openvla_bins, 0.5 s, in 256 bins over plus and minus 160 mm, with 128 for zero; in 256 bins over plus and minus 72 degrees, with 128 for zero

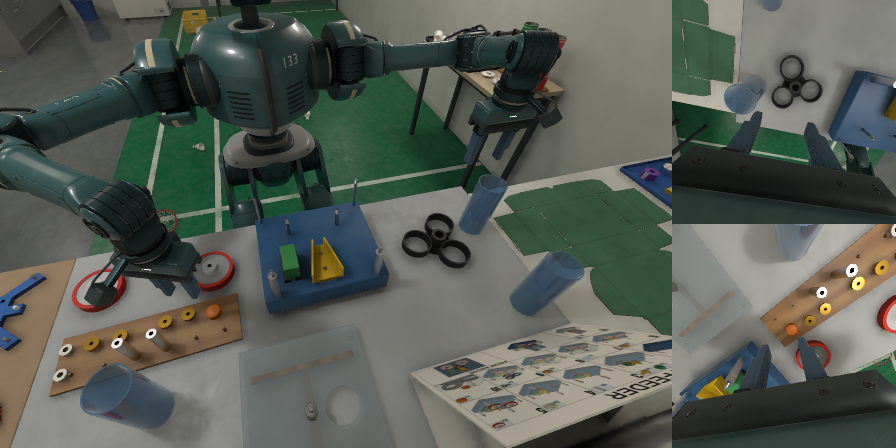R -278 118 544, -1 65 76, -99 -9 7, 38. L 325 -150 662, -1 65 76, -97 19 -18, 60. Base. Camera 693, 1 -65 -76

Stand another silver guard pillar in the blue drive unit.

72 157 126 128 120 119 88 128 128 128 128 128 128 138 128 128 128
